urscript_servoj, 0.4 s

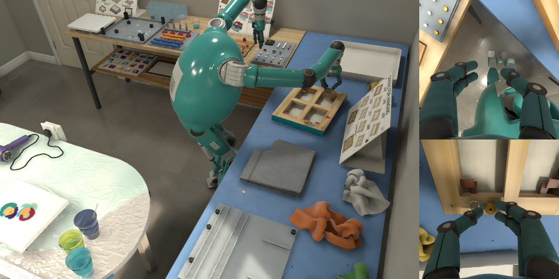R joints 98 37 -57 62 -103 97 84, 624 -122 867, -1 0 -100, -76 65 0, 20, tips 0 -19 145, 12 18 146, -12 18 146. L joints 122 71 -57 136 -56 97 7, 293 138 1052, 0 1 -100, -1 -100 -1, 40, tips 0 29 146, 12 -28 147, -12 -28 147. Torso joints 413. Base. Camera -265 -1660 2027, 9 74 -67, 98 -19 -7
servoj([1.7079, 0.6537, -0.9973, 1.0859, -1.8045, 1.6971, 1.4601]) # right
rq_move(215) # right
set_thumb([0.000, -0.019, 0.145]) # right
set_index([0.012, 0.018, 0.146]) # right
set_middle([-0.012, 0.018, 0.146]) # right
servoj([2.1342, 1.2364, -0.9948, 2.3746, -0.9777, 1.6915, 0.1268]) # left
rq_move(174) # left
set_thumb([0.000, 0.029, 0.146]) # left
set_index([0.012, -0.028, 0.147]) # left
set_middle([-0.012, -0.028, 0.147]) # left
set_torso([0.413])
set_base([0.000, 0.000, 0.0000])

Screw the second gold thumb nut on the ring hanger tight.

servoj([1.7352, 0.6642, -1.0564, 1.0845, -1.7602, 1.6648, 0.5324]) # right
rq_move(214) # right
set_middle([-0.012, 0.019, 0.146]) # right
rq_move(173) # left
set_base([0.000, 0.000, -0.0001])
